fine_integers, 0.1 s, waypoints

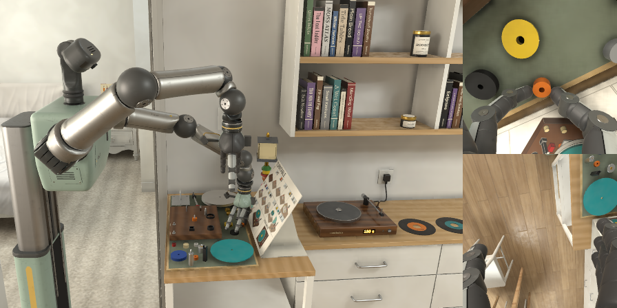R 571 -199 453, 0 0 -100, 0 100 0, 126, tips 0 -75 145, 23 74 147, 0 74 147, -23 74 147. L 649 323 28, -2 -4 -100, 52 85 -4, 20, tips 0 21 145, 23 -102 129, 0 -16 146, -23 -102 130. Base. Camera 519 -1476 954, 4 95 -32, 100 -3 2
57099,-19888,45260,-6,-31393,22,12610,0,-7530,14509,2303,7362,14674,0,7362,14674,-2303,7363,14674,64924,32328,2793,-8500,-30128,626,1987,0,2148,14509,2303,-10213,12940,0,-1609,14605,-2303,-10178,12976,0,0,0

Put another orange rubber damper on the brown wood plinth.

57121,-19887,45192,-9,-31405,13,12610,0,-7528,14510,2303,7360,14675,0,7360,14675,-2303,7360,14675,64822,32160,2618,-8512,-30081,789,0,0,1696,14317,2303,-9202,13791,0,-748,14314,-2303,-9173,13822,-14,-7,-3
